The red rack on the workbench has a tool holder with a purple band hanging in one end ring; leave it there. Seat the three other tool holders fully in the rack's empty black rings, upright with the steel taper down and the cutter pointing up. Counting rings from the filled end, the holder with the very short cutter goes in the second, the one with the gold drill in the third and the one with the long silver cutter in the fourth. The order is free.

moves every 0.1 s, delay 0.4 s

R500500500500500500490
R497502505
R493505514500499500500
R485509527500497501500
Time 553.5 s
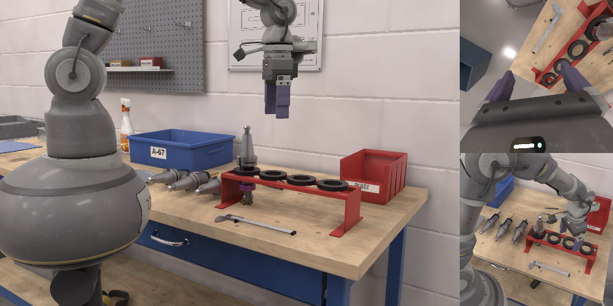C511 R529523494500600500484500599094e461417479

R478514540499495501500
R472519549499492502500
R467522554499490502500
R465523555499488502500
R463524556499488502500
R462524556499488502500
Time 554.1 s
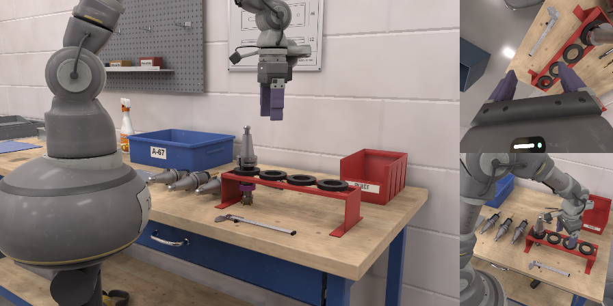C511 R525526501499600500482500598084e460417481

R462525555499488503500
R461525555499487503500
R461525554499487503500
R461525554499487502500
R460525554499488502500
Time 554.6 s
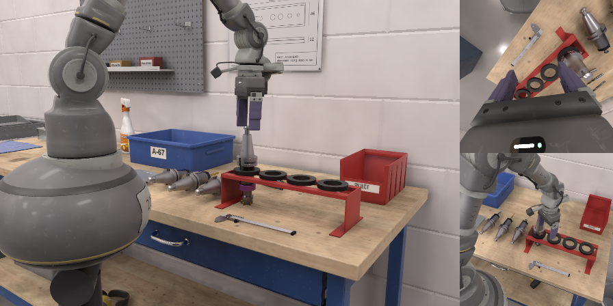C511 R511535523497600497467502594084e461419491

R460526554499488502500
R460526554499488503500
R460526553499487503500
R460525553499487503500
R460525553499488502500
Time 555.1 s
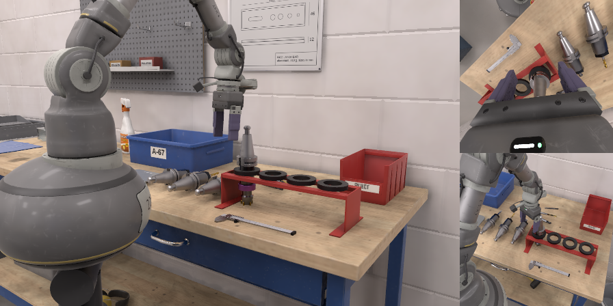C511 R496545544494600494451502587084e462424504

R460525553500488502500
R460526554500488502500
R460526554500489503500
R461526554499489503500
R462526553499489502500
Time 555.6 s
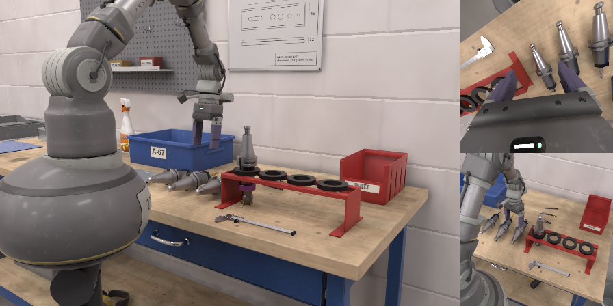C511 R480556566492599490436502577084e462434520

R463526551499490502500
R465525548500492502500
R471522541500494501500
R479519531501497501500
R487513520
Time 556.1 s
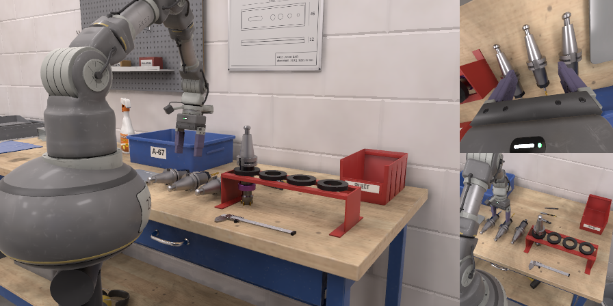C511 R464566587490599487425501566084e458448537

hold
R498503504
hold
hold
hold
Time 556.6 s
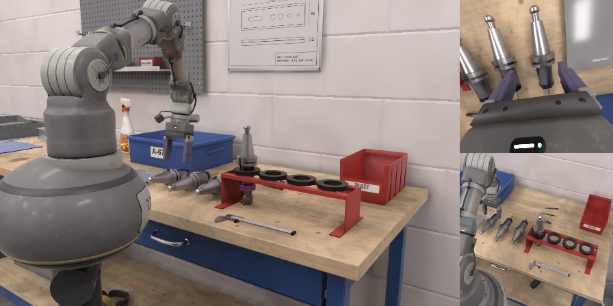C511 R453575603489598485420500560084e453462548

R499508500
R497518501501499499500
R496530501502499498500
R495536502502498498500
R495534501
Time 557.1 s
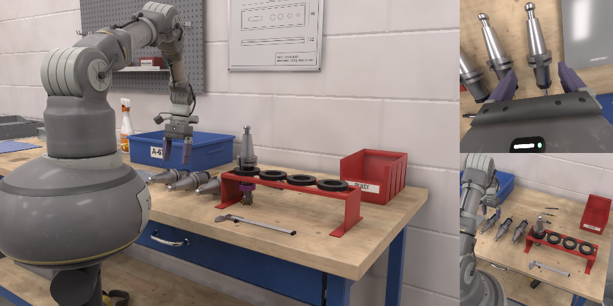C511 R452576604489598486420500560084e452463548

R496528501
R497518501
hold
hold
hold
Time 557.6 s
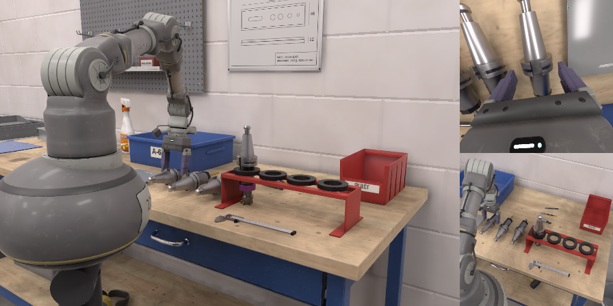C511 R451588604491599487419500558084e451470551

hold
R500500500501500500460
R500499500501500500460
R500499500500500500460
hold
R500500499500500500460
R500500499500500500490
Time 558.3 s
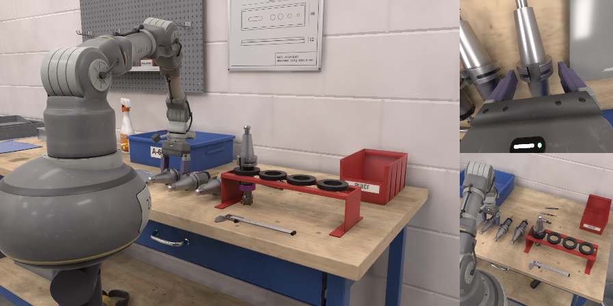C511 R450591605491599488419500558084e451473553

R500496499500500500490
R500488499500500500490
R500476499
R500461500
R500455500
R500456500
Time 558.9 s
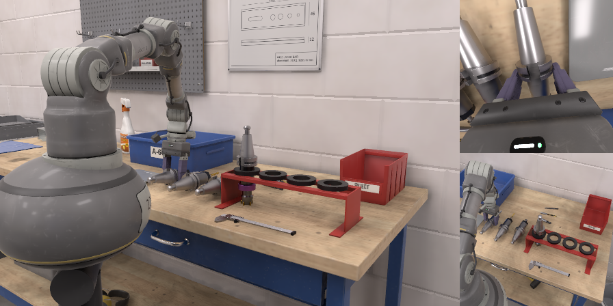C511 R450591605491599488419500558063e451473552

R500466500
R500478500
hold
hold
hold
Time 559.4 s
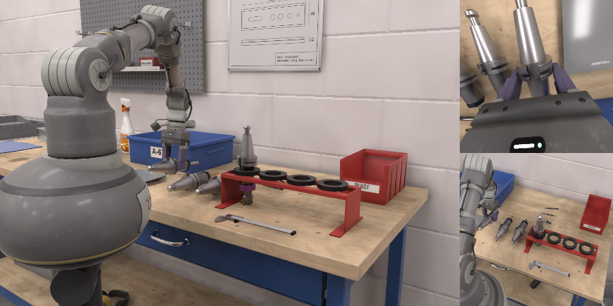C511 R450580604491599488419500558063e450464549

hold
hold
R499495499
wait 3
R500496499
hold
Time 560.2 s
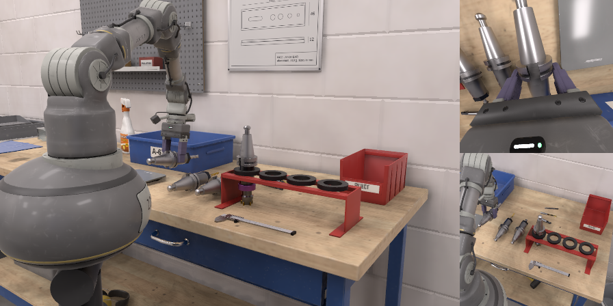C511 R450575605491599488419500558063e450461548

hold
R504488494500499500500
R509479489501498499500
R518466481505496497500
R526458473509495494500
R532452467513494491500
R535450464515494490500
R537449462516495489500
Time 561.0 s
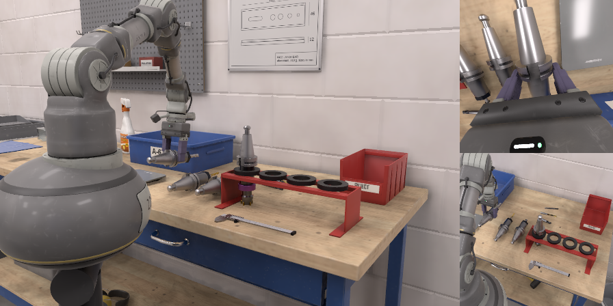C511 R451573603492599488418500557063e450458547

R539450462517496489500
R541452461517498489500
R542453460517499490500
R542455460517500490500
R544456459518501489500
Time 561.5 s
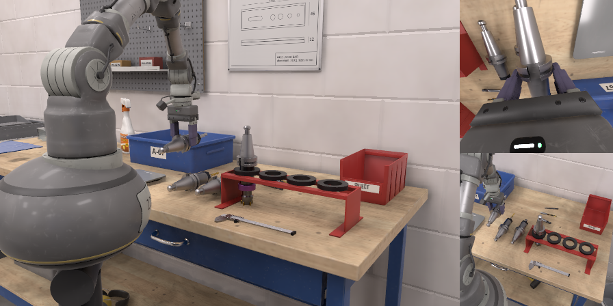C511 R463556592503600507414500551063e451436530

R545458459518502489500
R546460458518504489500
R547463458517505489500
R547465458517505488500
R548467458517505488500
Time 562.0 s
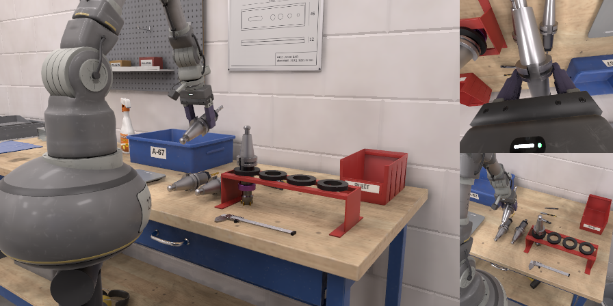C511 R481539577517593532413500549063e449420507

R550469457517505488500e502495463
R552472456517505488500e504498470
R553475456517505488500
R554479456517505488500
R555483455517505487500
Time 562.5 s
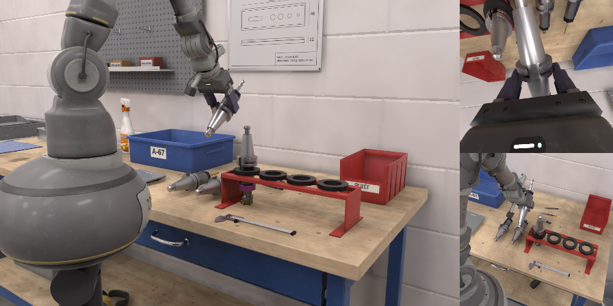C511 R500525561533578552416500554063e448413486

R556488455518505487500
R556493455518504486500
R557498456517503486500
R557504457517503486500
R556510458517502486500
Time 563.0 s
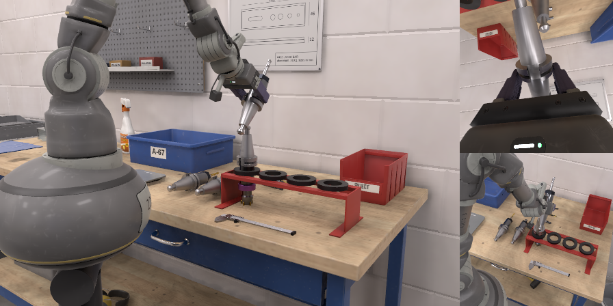C511 R522516544549557566419500559063e453413476

R554516460517501486500
R552522462517500486500
R549528465517498487500
R543533470515498489500
R536535475511498491500
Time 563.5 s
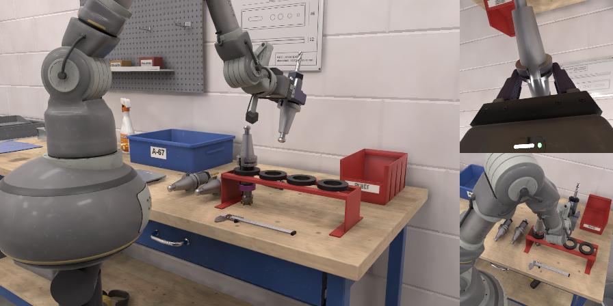C511 R545516527559529575422500562063e474424466

R526531483507498494500
R517525489504498497500
R508515495
R503506498
hold
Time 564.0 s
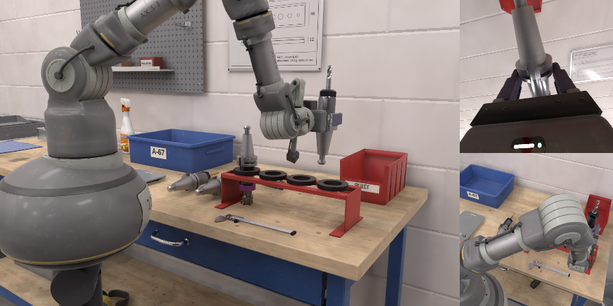C511 R565528514560502580420500560063e497449454

hold
hold
hold
hold
R499496501
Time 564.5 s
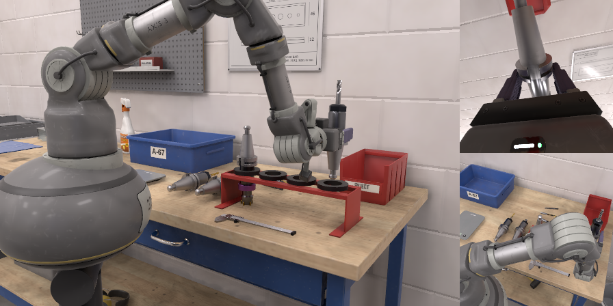C511 R570535511559499581419500559063e501459451

R498496501
hold
hold
R499497500
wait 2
R500506502502500498500
R501516503
R501529502503500497500
R500538500504500497500
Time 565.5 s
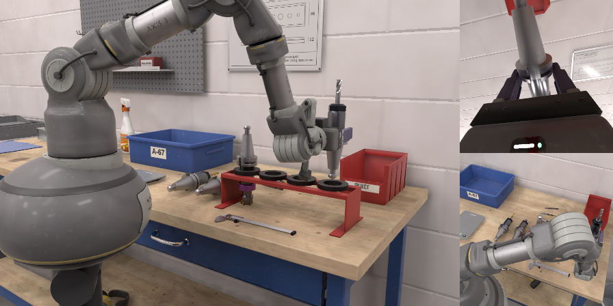C511 R569535511559499581419500559063e501459452

R498544499
R498545499502501498500
R498539500
R498531500
R498522500
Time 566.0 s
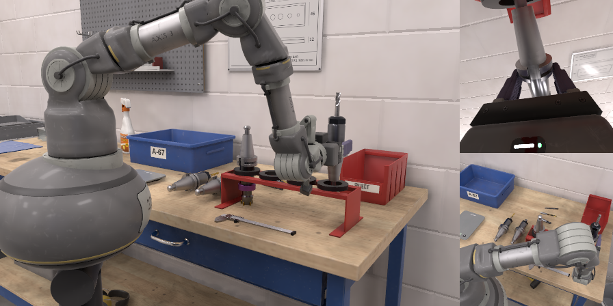C511 R570545512558495581419501558063e505468451

R499515499
R499508500
hold
hold
hold
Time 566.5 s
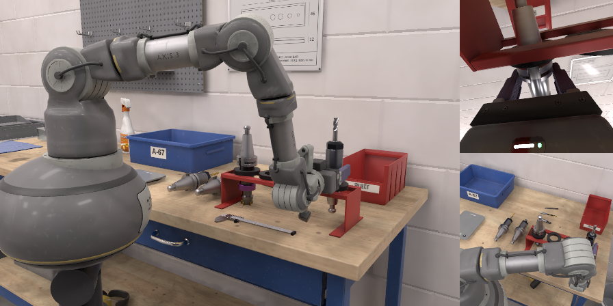C511 R570560512559494581419501559063e509483451

R499500500500499500514
R499500500500499500512
hold
hold
hold
hold
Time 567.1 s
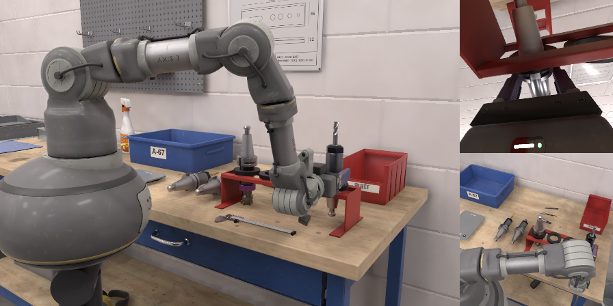C511 R570561512559494581419501559063e510485451

R499499499
R495498494
R491496488
R485493479
R481491474
R480491474
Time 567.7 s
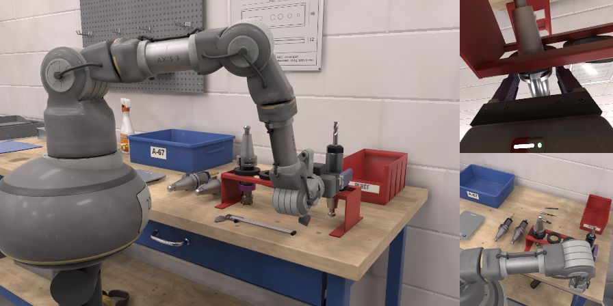C511 R569561512558494581419501559075e510486451

R483493478
R489495486
hold
hold
hold
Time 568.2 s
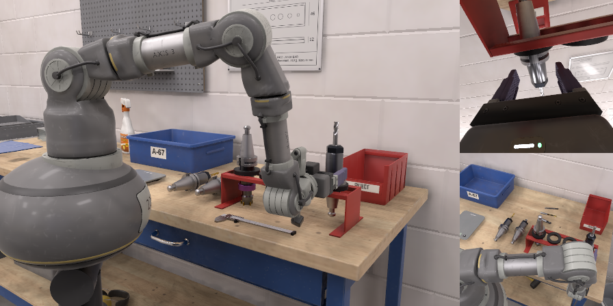C511 R563559503559494581419501559075e508482446

hold
hold
hold
R500501500
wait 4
R491497502500498500509
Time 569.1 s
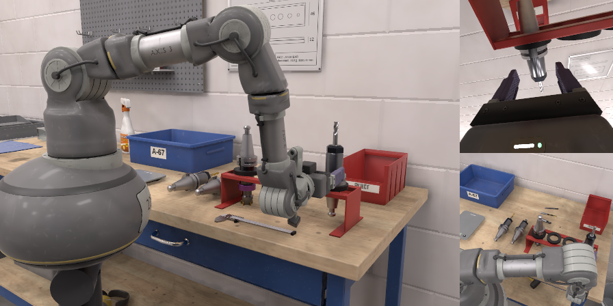C511 R561558501558494581419501559075e507480444

R480494505498494501500
R468491509495490503500
R460489513491486505500
R455490517488484507500
R453490519485484507500
R452491520483484508500
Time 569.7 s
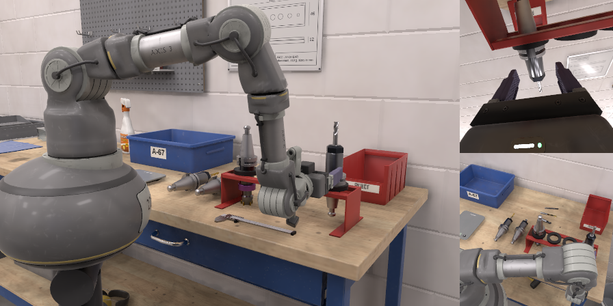C511 R559558501557494582418501557075e507479444

R451492521482484507500
R450493523481485507500
R449495524480486506500
R448496527479487506500
R447497528479488506500
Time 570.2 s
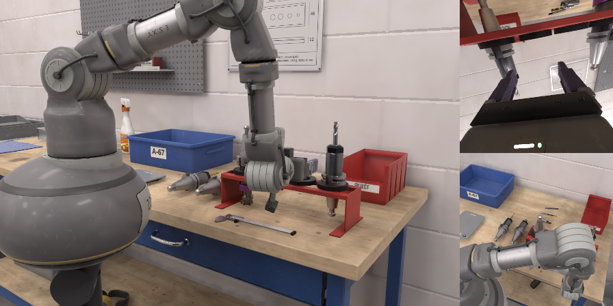C511 R542554507540512591408501540084e503464450

R448499531478490505500
R448500533477491505500
R449502536476493504500
R450504537476494504500
R452506539476496504500e461471550
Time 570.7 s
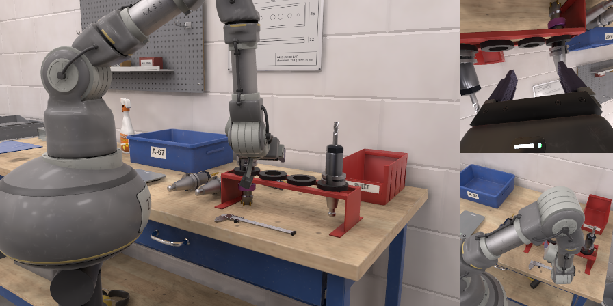C511 R522552517521540589403501522084e495445463

R454508540476497504500
R456510543476499504500
R459511544475500503500
R462513545476502503500
R466513546476504503500
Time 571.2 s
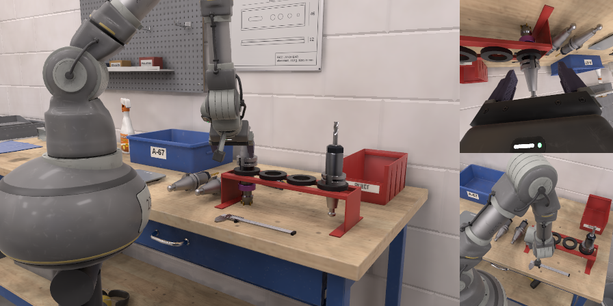C511 R502553531510567574401501513084e482431480

R469515546477506504500
R472515546477508504500
R476516545478510505500
R478515544479511505500
R481515543481513505500
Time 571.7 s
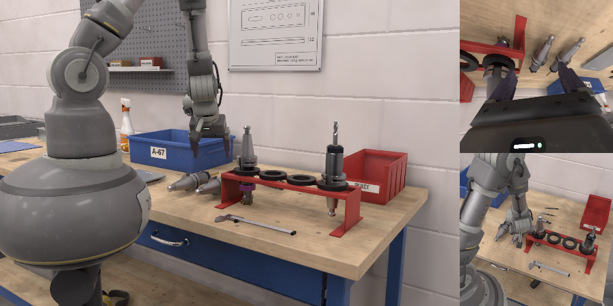C511 R487558548507588547401501513084e468426500

R483515541482514506500e508532536
R484516540483515506500e509536536
R486516540485516506500
R488517541488518506500
R489517541492519504500
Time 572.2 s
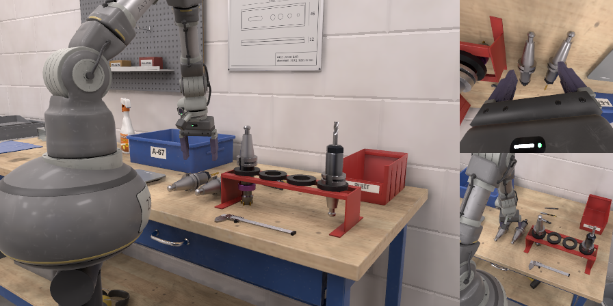C511 R477565567505598517404500527084e466433515

R492517535496516503500
R494515527499512501500
R497510517500507500500
hold
R500502503
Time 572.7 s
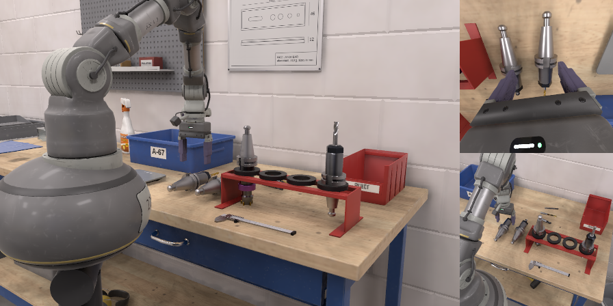C511 R471572583498600496412500548084e468449530

hold
hold
hold
R499508499501501500500
R499518498
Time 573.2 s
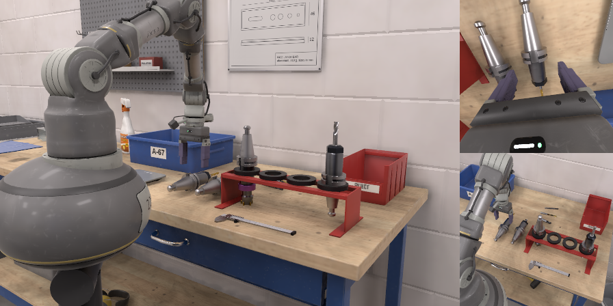C511 R470576590497600495418500558084e467455536

R498530497
R498536497
R499535497
R498529497
R499518497
hold
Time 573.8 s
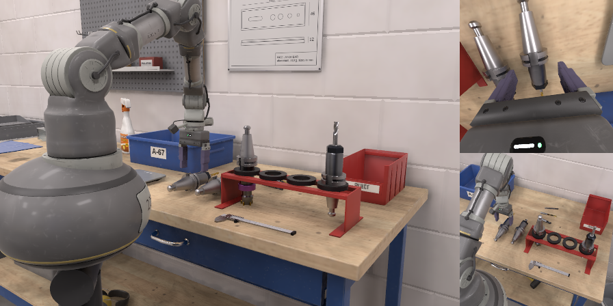C511 R470580590497600496419500558084e468458537

hold
hold
R500500500
hold
R500500500500501500460
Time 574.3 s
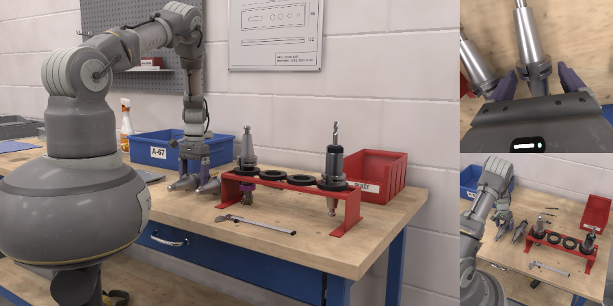C511 R469591589497600496419500558084e468464541

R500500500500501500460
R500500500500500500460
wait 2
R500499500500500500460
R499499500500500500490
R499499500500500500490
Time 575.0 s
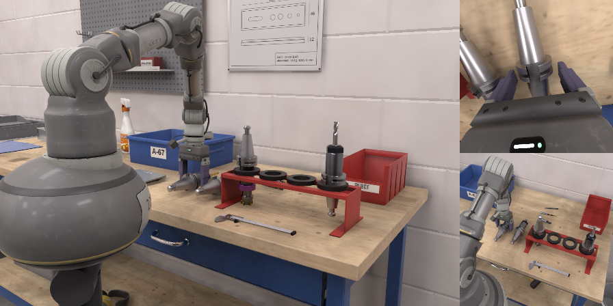C511 R469591589497600496419500559078e468465541

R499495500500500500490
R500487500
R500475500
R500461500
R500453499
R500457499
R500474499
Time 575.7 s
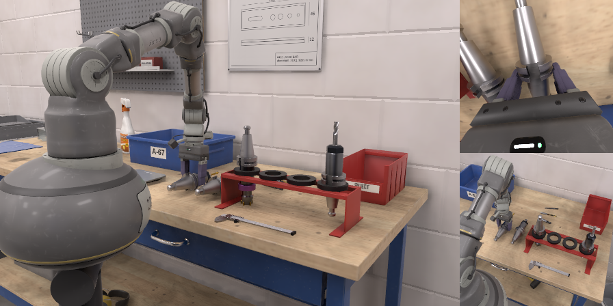C511 R469590589497600496419500558063e468464541

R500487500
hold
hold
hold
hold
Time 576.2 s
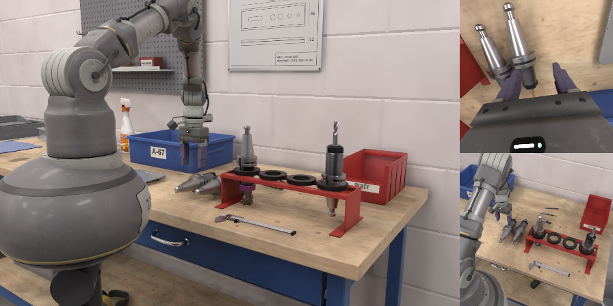C511 R469575589497600496419500558064e467454535

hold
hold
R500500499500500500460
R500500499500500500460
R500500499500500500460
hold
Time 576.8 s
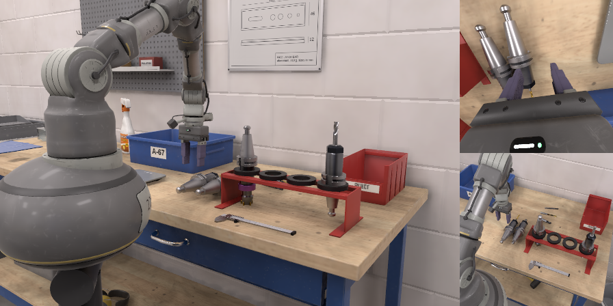C511 R469575589497600496419500558052e466453535

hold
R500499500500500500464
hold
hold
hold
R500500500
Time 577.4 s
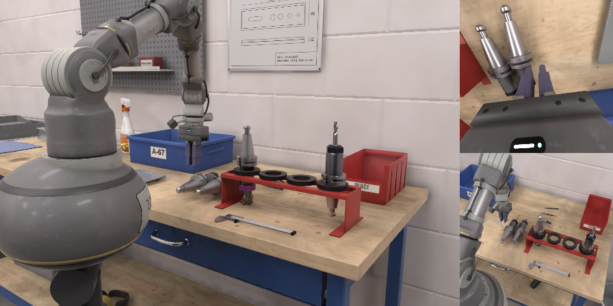C511 R469575589497600496419500558012e467453535

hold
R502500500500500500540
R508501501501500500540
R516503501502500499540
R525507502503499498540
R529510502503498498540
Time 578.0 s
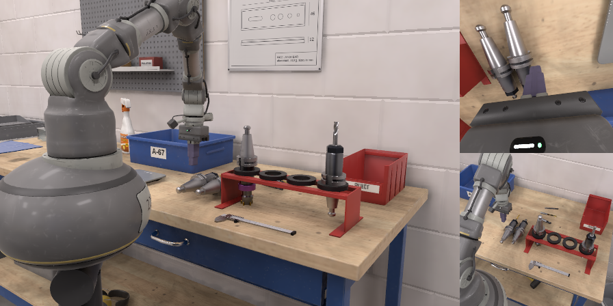C511 R469575589497600496419500558000e467453535

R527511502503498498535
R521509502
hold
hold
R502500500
